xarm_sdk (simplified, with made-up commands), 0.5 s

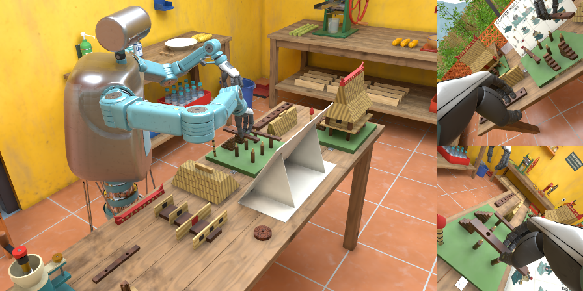R 528 -93 914, -1 0 -100, 69 72 -1, 13, tips 16 32 125, 24 60 125, 6 59 125. L 548 294 936, 0 1 -100, -79 61 0, 27, tips 16 -26 124, 24 -68 126, 6 -68 125. Base. Camera 271 -1427 1641, 10 86 -50, 99 -14 -5
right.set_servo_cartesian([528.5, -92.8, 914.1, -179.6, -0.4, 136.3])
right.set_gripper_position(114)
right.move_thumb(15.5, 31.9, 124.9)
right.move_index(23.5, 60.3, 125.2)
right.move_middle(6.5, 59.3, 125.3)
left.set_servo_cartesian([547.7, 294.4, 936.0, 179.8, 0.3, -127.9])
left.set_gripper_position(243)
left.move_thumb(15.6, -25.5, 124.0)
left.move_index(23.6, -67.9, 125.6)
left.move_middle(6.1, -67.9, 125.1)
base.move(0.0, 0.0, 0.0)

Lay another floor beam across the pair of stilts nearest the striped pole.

right.set_servo_cartesian([542.3, -84.5, 861.8, -179.9, 0.0, 133.9])
right.set_gripper_position(0)
right.move_thumb(16.5, 48.2, 119.9)
right.move_index(23.1, 53.2, 123.7)
right.move_middle(5.9, 51.6, 121.7)
left.set_servo_cartesian([547.8, 294.2, 936.4, 179.9, 0.2, -127.9])
left.move_thumb(15.8, -26.1, 123.9)
left.move_index(23.6, -68.0, 125.6)
left.move_middle(6.0, -67.5, 125.0)
